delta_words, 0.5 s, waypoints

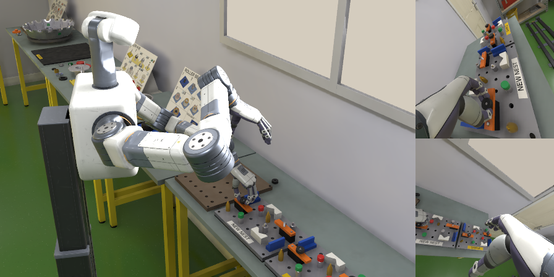R 114 672 1346, 0 100 0, 99 0 16, 96, tips 15 -12 123, 21 106 124, 4 106 125, -13 107 122, -28 104 102. L 131 1065 1612, 1 100 0, -84 1 55, 21, tips 15 -29 124, 23 -64 125, 6 -64 124, -10 -42 56, -22 -41 51. Base. Camera 1126, 0 44 90, 100 1 0

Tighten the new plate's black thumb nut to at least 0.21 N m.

R near 1 tipaway 0 L near 1 cw 52 close 15t502488497i500505499m500505498r500500499l500500500 B500500500
